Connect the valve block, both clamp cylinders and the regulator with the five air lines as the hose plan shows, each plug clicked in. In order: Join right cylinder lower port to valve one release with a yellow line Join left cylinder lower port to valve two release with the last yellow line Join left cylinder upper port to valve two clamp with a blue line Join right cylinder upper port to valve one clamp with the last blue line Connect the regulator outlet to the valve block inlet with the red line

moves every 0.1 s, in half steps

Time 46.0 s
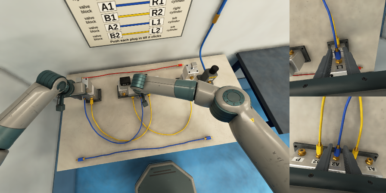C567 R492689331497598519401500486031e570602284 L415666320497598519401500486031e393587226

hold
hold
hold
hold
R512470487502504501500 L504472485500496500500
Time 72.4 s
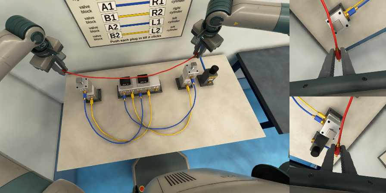C567 R569636364512598518443492581017e639566322 L400635340482598513468507405017e377575255

R542504374488462493500 L571504373489540502500
R545512384490462493500 L584512385490540503500
R547520395492460494500 L601520403492540501500
R547532418494462495500 L617530431493538502500
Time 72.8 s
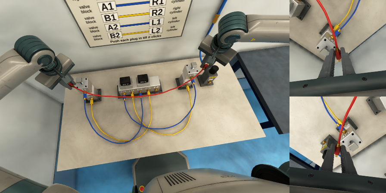C567 R576638346512598517425498567017e650567317 L413638322483598513447502415017e374576246

R546542442495464496500 L628538456494536501500
R544550465497468498500 L636546480496534499500e529504572
R541552478498470499500e547530471 L639554492497530498500
R539552484497472500500e542528471 L638556499498530499500
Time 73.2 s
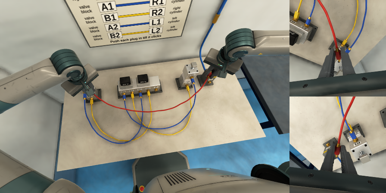C567 R583646340510598517414500551017e658572312 L435646319485598513432500426017e377577255

R540550487499472502500 L636554502498530499500
R540552487500470500500 L636554502501530498500
R540552490500470500500 L637554501501530498500
R538552489500472500500 L637554501501528498500
